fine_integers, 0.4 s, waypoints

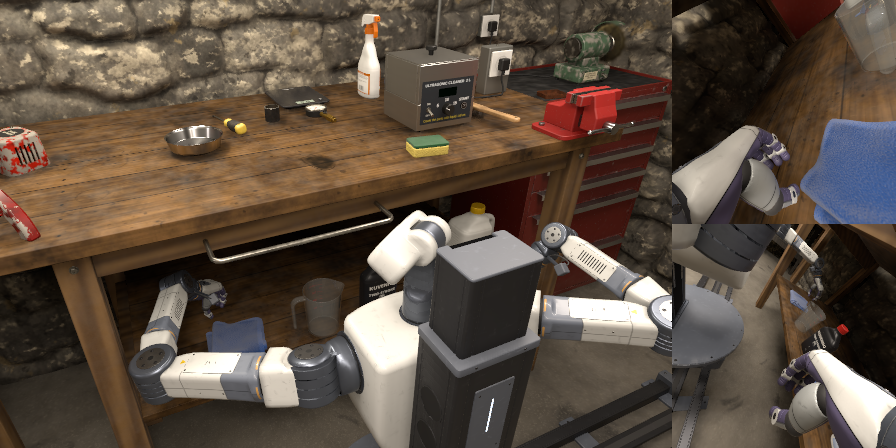R 198 -394 620, 0 -2 -100, 50 87 -1, 30, tips 15 24 125, 21 70 126, 4 69 125, -13 70 121, -28 72 109. L 654 320 503, 15 -5 -99, -65 75 -13, 35, tips 15 -22 124, 21 -71 125, 4 -72 125, -13 -72 122, -27 -74 110. Base. Camera -574 456 1477, 79 -35 -50, -41 -91 -2
19770,-39373,62049,8029,30301,-231,3023,1495,2428,12452,2081,6972,12577,418,6931,12548,-1259,6952,12129,-2798,7192,10934,65422,32013,50257,-10625,28246,-1471,3456,1524,-2187,12402,2066,-7132,12496,416,-7153,12505,-1260,-7225,12157,-2732,-7439,10957,0,0,0

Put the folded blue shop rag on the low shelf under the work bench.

19770,-39367,62050,8027,30302,-234,3015,1492,2388,12451,2079,7043,12571,416,6926,12551,-1261,6947,12133,-2793,7177,10933,65280,32598,49658,-3407,29236,-1992,3464,1539,-2177,12401,2063,-7139,12494,418,-7160,12502,-1257,-7231,12154,-2729,-7457,10957,3,7,-5
